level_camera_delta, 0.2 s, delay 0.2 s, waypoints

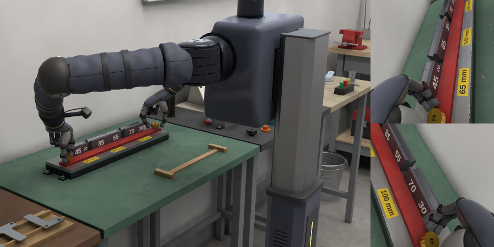R -104 631 1944, 0 100 0, -100 0 3, 35, tips 15 22 124, 24 72 125, 6 71 125, -10 41 65, -22 40 59. L -363 631 1604, 0 100 0, -1 0 -100, 35, tips 15 -22 124, 24 -71 125, 6 -72 125, -10 -41 64, -21 -39 59. Base. Camera 689, 0 31 95, 100 -1 0

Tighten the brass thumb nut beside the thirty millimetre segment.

R500499501500468500501t501500500i500500500m500500500r500499501l501500501 L501499499500467500501t500501500i500501500m500499500r500500501l500500499 B501500500
